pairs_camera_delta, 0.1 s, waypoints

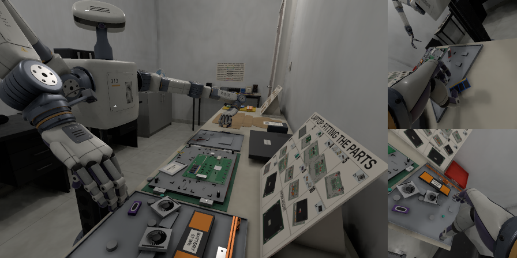R -189 120 372, -3 95 30, 94 13 -32, 96, tips 15 -12 123, 21 106 124, 4 106 125, -13 107 122, -28 104 102. L 202 -8 1228, -11 99 6, 74 5 67, 25, tips 16 -19 107, 17 -75 108, 6 -44 74, -10 -40 66, -22 -39 59. Base. Camera 380, 3 -95 -30

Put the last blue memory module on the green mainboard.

R: position x=+1 y=-1 z=+0 rotation rx=-0.1 ry=+0.0 rz=+0.0 | L: position x=+2 y=+19 z=+5 rotation rx=+0.3 ry=+0.6 rz=-0.2 grip=-1 thumb thumb_x=+1 thumb_y=-1 thumb_z=+0 middle middle_x=+0 middle_y=+0 middle_z=+0 ring ring_x=+0 ring_y=+0 ring_z=+0 little little_x=+1 little_y=+0 little_z=+0 | base forward=+0 left=+0 turn_left=+0.0
